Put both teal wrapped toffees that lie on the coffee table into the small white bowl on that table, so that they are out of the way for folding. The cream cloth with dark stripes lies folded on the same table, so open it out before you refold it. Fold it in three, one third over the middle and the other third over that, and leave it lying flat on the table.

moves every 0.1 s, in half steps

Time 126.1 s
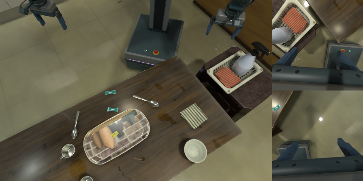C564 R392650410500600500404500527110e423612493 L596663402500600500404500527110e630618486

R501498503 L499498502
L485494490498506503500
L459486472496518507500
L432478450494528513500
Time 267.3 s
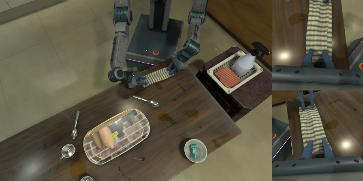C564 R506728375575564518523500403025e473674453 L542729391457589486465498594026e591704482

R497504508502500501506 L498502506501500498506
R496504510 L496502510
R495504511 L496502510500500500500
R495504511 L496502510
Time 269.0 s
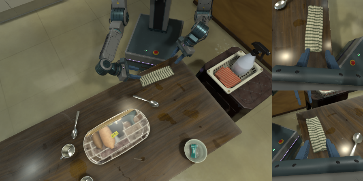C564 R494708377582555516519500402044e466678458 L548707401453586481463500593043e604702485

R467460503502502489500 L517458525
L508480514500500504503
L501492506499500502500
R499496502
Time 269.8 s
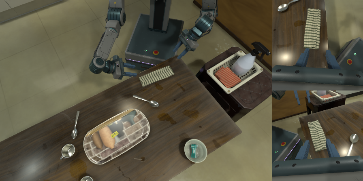C564 R490703377585551516518500402044e462678457 L550702404451585480462500593046e610701485

hold
hold
hold
hold
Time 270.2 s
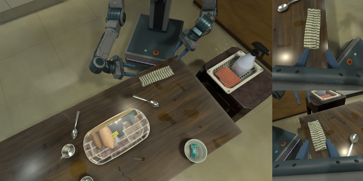C564 R490703377585551516518500402044e462678457 L550702404451585480462500593046e610701485

done
